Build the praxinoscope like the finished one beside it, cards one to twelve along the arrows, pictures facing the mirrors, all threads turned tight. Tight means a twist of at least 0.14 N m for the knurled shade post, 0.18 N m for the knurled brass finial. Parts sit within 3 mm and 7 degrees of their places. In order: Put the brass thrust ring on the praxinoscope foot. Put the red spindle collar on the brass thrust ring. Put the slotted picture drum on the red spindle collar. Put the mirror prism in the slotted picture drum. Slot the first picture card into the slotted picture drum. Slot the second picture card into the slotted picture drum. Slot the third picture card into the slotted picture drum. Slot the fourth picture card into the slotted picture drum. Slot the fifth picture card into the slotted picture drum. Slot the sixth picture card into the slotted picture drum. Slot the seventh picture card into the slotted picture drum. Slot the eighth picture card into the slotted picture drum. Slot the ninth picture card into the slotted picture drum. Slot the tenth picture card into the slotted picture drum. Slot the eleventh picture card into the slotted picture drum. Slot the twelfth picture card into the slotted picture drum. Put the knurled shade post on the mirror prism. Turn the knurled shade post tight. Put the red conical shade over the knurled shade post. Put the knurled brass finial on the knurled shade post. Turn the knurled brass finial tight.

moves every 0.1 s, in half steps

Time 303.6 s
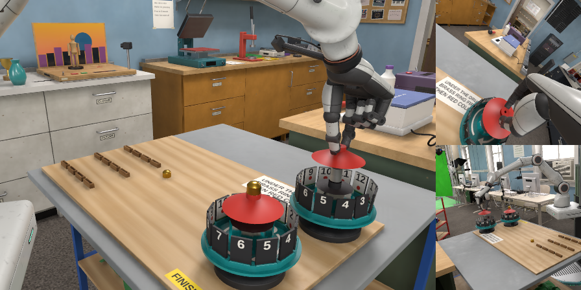C520 R567561427502600501575498567010t522544676i522586678m510564589r486561579l469559572e449472369

R496510497
R496510497
R499508498
R499506498
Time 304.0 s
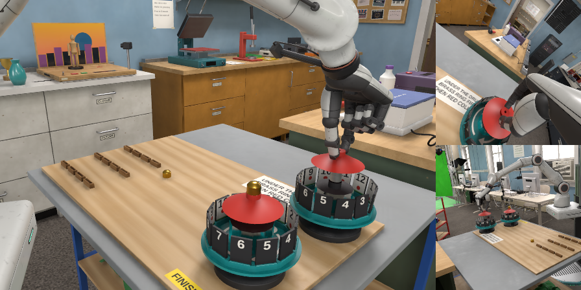C520 R567564427503600502575497566010t522544676i522586678m510564589r486561579l469559572e449472369

R497506499
R497506499
R499506498
R499506498t501512497
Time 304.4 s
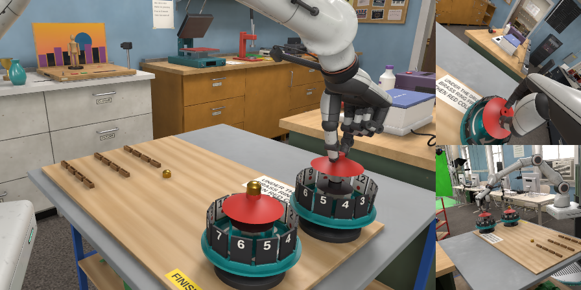C520 R567565427503600502575497567010t522544676i522586678m510564589r486561579l469559572e450473369

R498508496
R496510497
R497510499
R497510499
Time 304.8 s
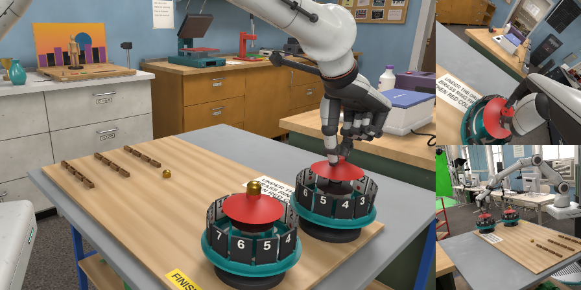C520 R567568427503600502575497567009t522544676i522586678m510564589r486561579l469559572e450473369

R499508498
R499508498
R498508496
R497506499
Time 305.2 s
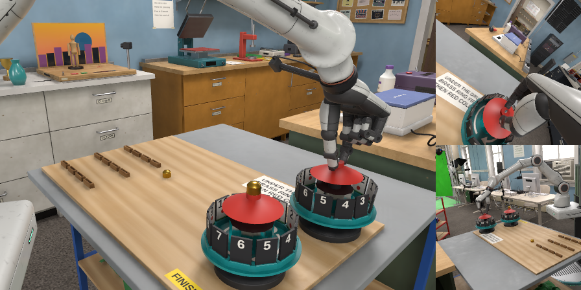C520 R567570427503600502575497566009t522544676i522586678m510564589r486561579l469559572e451474370

R497502499
hold
hold
Rt501509498i501491498
Rt501503499i501497499
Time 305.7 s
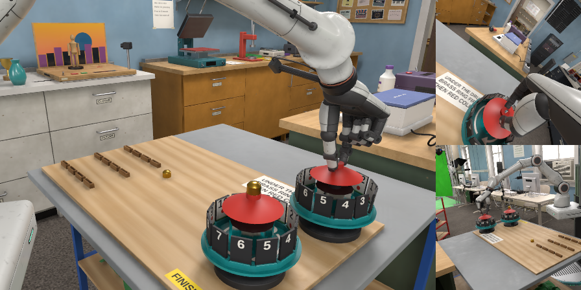C520 R567570427503600502575497567010t521544676i522587678m510564589r486561579l469559572e451474370

Rt500499500i500501500
hold
Rt500498500i499501500
Rt500498500i499502500
